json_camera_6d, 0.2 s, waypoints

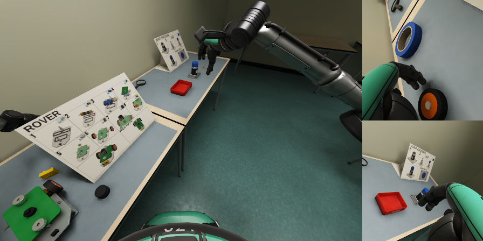R 95 -225 478, -8 39 92, -23 -90 36, 66, tips 15 6 124, 24 87 126, 6 87 125, -10 40 66, -21 39 59. L -616 49 655, -26 55 79, -46 65 -60, 69, tips 15 -5 124, 24 -89 125, 6 -89 125, -10 -40 66, -21 -39 60. Base. Head -2 42. Camera 1343, 0 -68 -73
{"right": {"position": [0.095, -0.225, 0.478], "rotation": [-0.969, 0.187, -0.163, -0.234, -0.903, 0.359], "gripper": 0.066, "thumb": [0.015, 0.006, 0.124], "index": [0.024, 0.087, 0.126], "middle": [0.006, 0.087, 0.125], "ring": [-0.010, 0.040, 0.066], "little": [-0.021, 0.039, 0.059]}, "left": {"position": [-0.616, 0.049, 0.655], "rotation": [0.850, 0.520, -0.082, -0.458, 0.653, -0.603], "gripper": 0.069, "thumb": [0.015, -0.005, 0.124], "index": [0.024, -0.089, 0.125], "middle": [0.006, -0.089, 0.125], "ring": [-0.010, -0.040, 0.066], "little": [-0.021, -0.039, 0.060]}, "base": [0.000, 0.000, 0.000], "head": [-0.030, 0.742]}

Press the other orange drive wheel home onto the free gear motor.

{"right": {"position": [0.095, -0.225, 0.479], "rotation": [-0.969, 0.186, -0.163, -0.234, -0.903, 0.359], "gripper": 0.066, "thumb": [0.015, 0.006, 0.124], "index": [0.024, 0.087, 0.126], "middle": [0.006, 0.087, 0.126], "ring": [-0.010, 0.040, 0.066], "little": [-0.021, 0.039, 0.059]}, "left": {"position": [-0.618, 0.056, 0.664], "rotation": [0.850, 0.521, -0.082, -0.458, 0.653, -0.604], "gripper": 0.070, "thumb": [0.015, -0.004, 0.124], "index": [0.024, -0.090, 0.125], "middle": [0.006, -0.089, 0.125], "ring": [-0.010, -0.040, 0.066], "little": [-0.022, -0.040, 0.060]}, "base": [0.000, 0.000, 0.000], "head": [-0.030, 0.742]}
